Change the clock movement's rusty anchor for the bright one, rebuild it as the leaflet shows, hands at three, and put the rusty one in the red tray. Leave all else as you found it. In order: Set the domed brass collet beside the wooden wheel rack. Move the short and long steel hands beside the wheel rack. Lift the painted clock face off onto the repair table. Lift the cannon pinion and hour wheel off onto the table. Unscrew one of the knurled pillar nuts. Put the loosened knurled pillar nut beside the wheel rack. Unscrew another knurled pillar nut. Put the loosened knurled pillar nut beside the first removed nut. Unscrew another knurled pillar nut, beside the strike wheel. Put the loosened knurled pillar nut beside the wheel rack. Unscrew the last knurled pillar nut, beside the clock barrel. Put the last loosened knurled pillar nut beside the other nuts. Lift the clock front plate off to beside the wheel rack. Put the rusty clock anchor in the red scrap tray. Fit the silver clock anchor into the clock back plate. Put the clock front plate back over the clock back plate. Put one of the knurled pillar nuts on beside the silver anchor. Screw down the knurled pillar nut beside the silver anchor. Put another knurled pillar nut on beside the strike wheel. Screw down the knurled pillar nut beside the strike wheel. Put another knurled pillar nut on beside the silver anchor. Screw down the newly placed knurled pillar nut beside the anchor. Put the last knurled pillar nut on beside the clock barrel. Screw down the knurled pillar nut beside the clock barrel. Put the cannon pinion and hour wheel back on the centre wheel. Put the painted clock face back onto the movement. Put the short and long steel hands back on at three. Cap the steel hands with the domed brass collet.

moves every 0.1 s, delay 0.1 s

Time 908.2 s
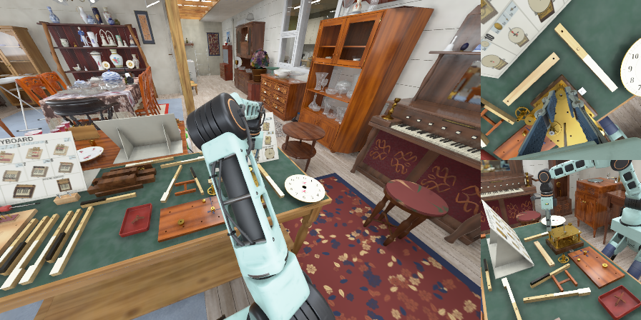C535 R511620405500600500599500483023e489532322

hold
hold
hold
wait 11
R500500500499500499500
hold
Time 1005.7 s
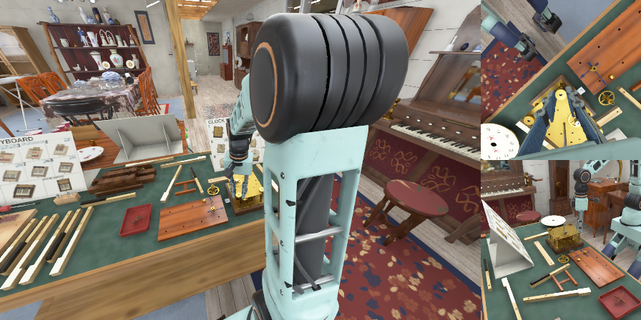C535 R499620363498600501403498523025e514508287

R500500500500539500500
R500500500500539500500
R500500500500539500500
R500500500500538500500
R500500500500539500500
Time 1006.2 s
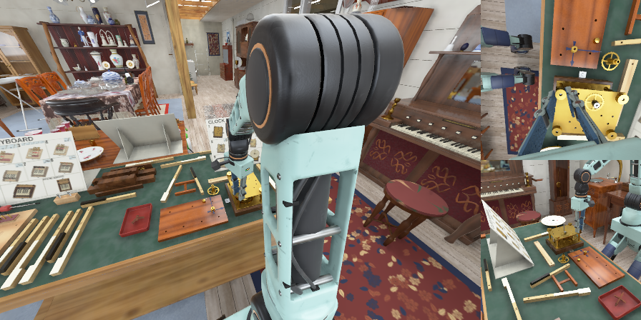C535 R499620362499600502439498579025e513508287

R500500500500539500500
R500500500500539501500
R500500500500540501500
R499500500500539500500
R499500500500539500500
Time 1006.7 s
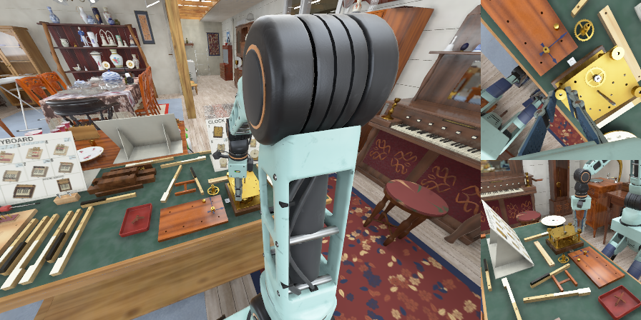C535 R498620362500600502516498599025e512508287

R500500500500538500500
R500500500500539500500
R500500500500539500500
R500500500500530500500
R500500500500514500500
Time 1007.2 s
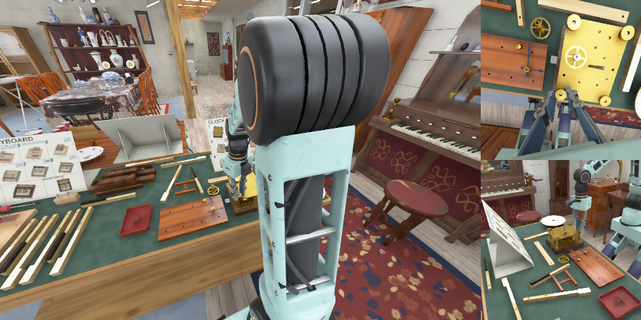C535 R497620362502600501574498567025e511508287

R500500500500504500500
hold
hold
R500500500500500500514
hold
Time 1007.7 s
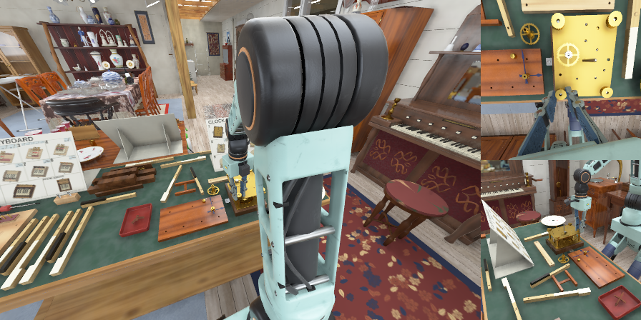C535 R497620362502600501586498551025e511508287

hold
hold
hold
hold
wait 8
R500500500500493500500
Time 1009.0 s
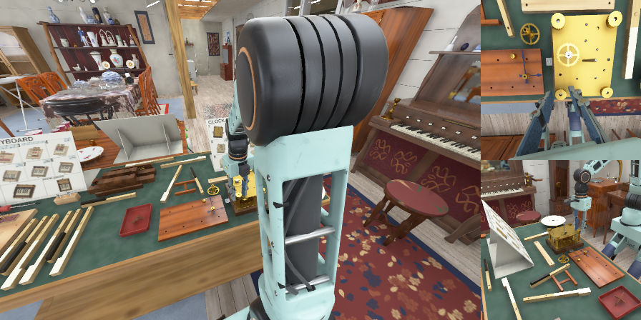C535 R497620362502600501586498551039e511508287

R500500500500481500500
R500500500500473500500
R500500500500470500500
R500500501500470500500
R500500501500469500500
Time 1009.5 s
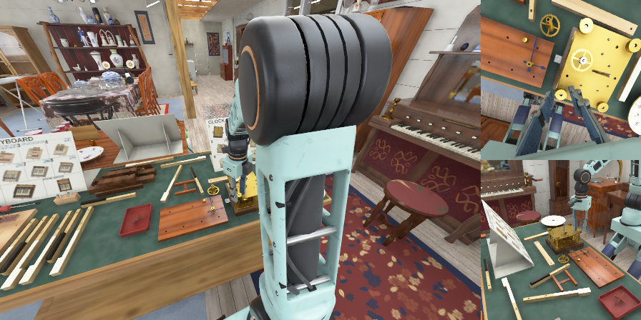C535 R498620362502600502562498578039e511508287

R500500500500469500500
R500500500500470500500
R500500500500470500500
R500500500500470500500
R501500500500470500500
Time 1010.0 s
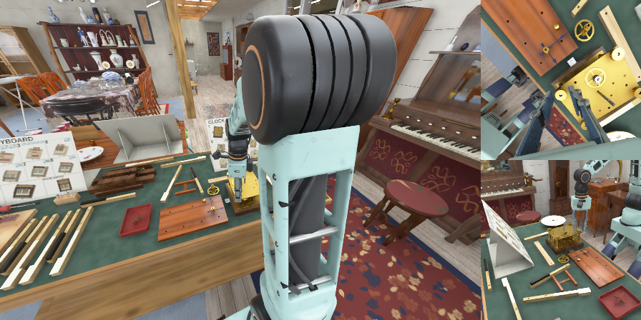C535 R498621362501600502502498600039e512508287

R501500500500470500500
R500500500500470500500
R500500500500470500500
R499500500500470500500
R499500499500470500500
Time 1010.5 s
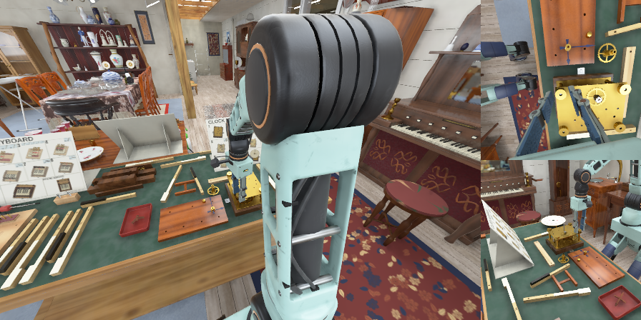C535 R499621362499600502448498585039e513508287

R500500499500470500500
R500500500500469500500
R500500500500469500500
R501500500500470500500
R500500500500470500500
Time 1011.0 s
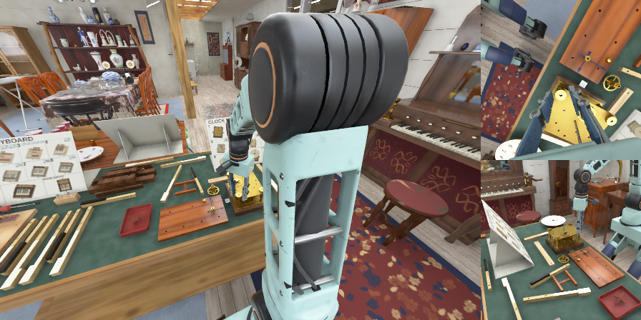C535 R499620362498600502409497542039e514508287

R500500500500470500500
R500500500500470500500
R500500500500470500500
R500500500500470500500
R500500500500469500500
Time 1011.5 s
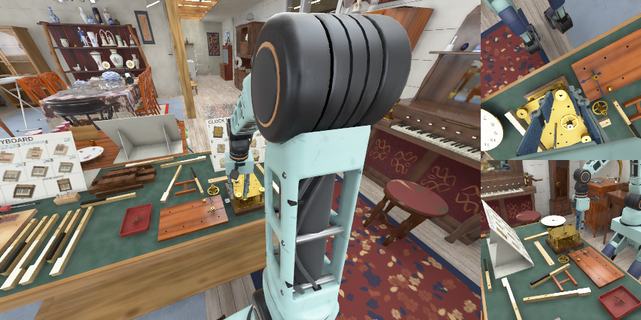C535 R499620363497600501400497492039e515508287

R499500500500469500500
R500500500500477500500
R500500500500490500500
hold
hold
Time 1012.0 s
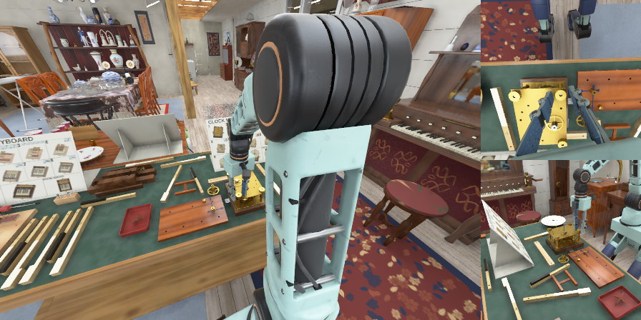C535 R499620363497600499414497449039e515508288

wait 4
R500500500500500500461
hold
hold
R500500500
hold
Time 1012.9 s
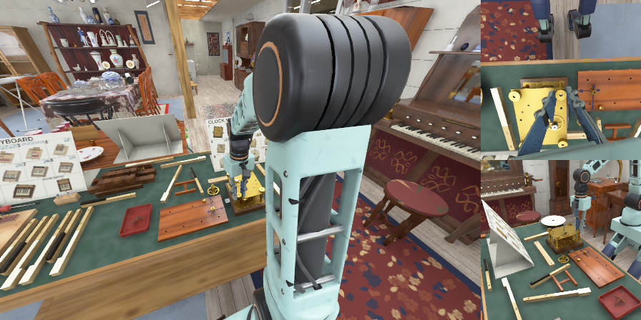C535 R499620363497600499414497449026e515508288

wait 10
R500500500
hold
hold
hold
hold
hold
hold
hold
R500500500500509500500
R500500500500525500500
R500500500500535500500
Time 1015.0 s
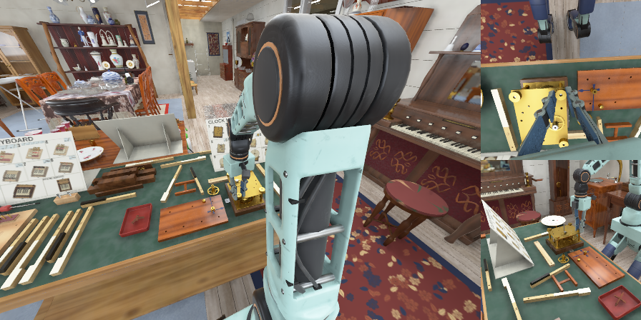C535 R499621363497600500411497454025e515508288

R500500500500539500500
R500500500500539500500
R500500500500539500500
R500500500500539500500
R500500500500540500500
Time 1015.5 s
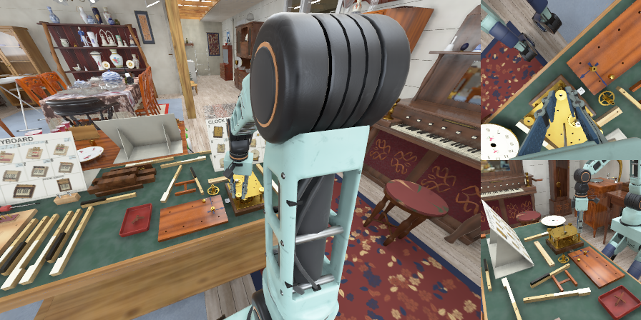C535 R499621363498600501403497523025e514508287

R500500500500539500500
R500500500500539500500
R500500500500539500500
R500500500500539500500
R500500500500539500500
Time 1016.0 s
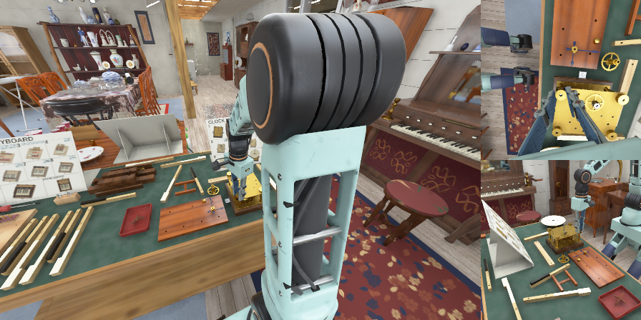C535 R499621362499600503445497583025e513508287

R500500500500539500500
R500500500500539501500
R500500500500540501500
R500500500500539500500
R500500500500539500500
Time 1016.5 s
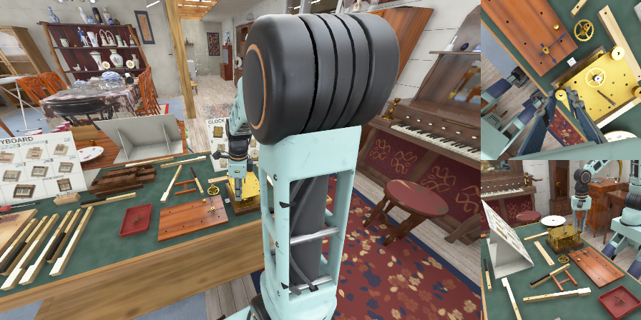C535 R498621362500600503509497600025e512508287

R500500500500539500500
R500500500500538500500
R500500500500539500500
R500500500500530500500
R500500500500515500500
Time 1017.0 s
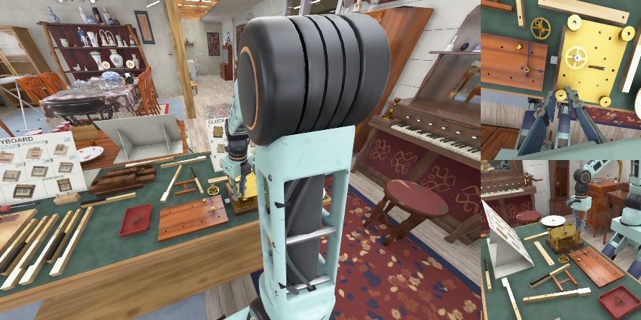C535 R497621362502600502574497567025e511508287

hold
hold
R500500500500500500515
R500500500500500500514
hold
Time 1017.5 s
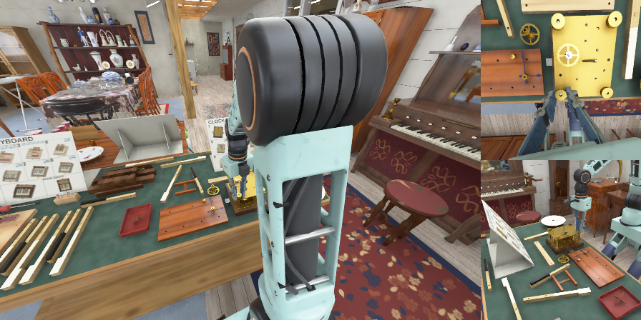C535 R497621362502600501586497551025e511508287

hold
hold
hold
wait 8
R500500500500493500500
R500500500500481500500
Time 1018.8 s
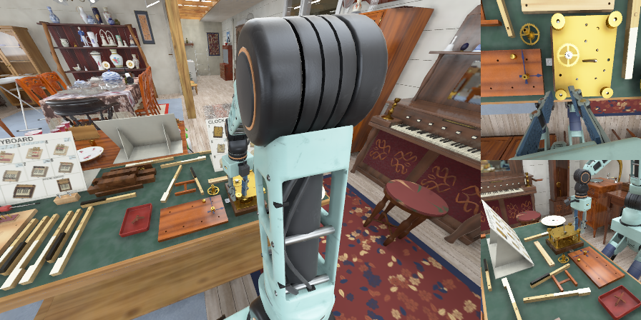C535 R497621362502600501586497551039e511508287

R500500500500472500500
R500500500500470500500
R501500500500470500500
R501500500500470500500
R500500500500470500500
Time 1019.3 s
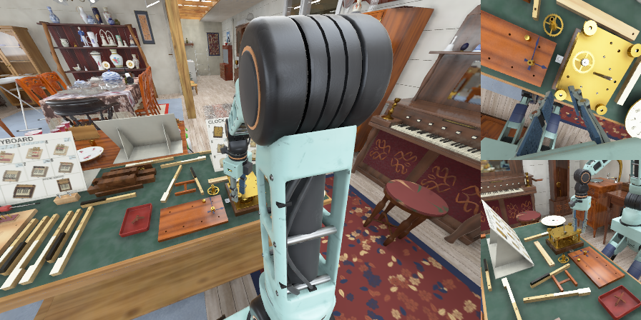C535 R498621362502600502553497585039e512508287

R500500500500470500500
R500500500500469500500
R500500500500469500500
R500500500500470500500
R500500500500470500500
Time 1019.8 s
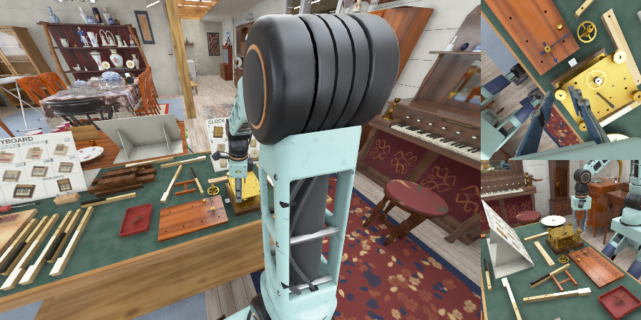C535 R498621362500600503503497600039e513508287

R500500500500470500500
R500500499500470500500
R499500499500470500500
R500500500500470500500
R500500500500470500500
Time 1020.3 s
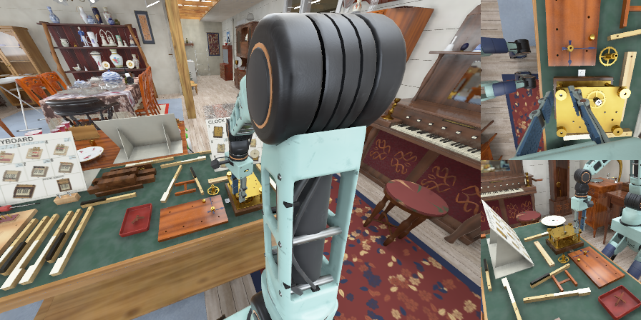C535 R498621362499600503443497582039e513508287

R500500500500470500500
R500500500500470500500
R500500500500470500500
R500500500500470500500
R500500500500470500500
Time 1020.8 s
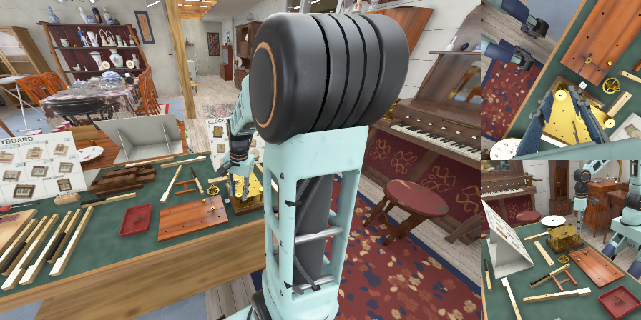C535 R499621362497600502407497537039e514508287

R500500500500470500500
R500500500500470500500
R500500500500470500500
R500500500500470500500
R499500500500470500500
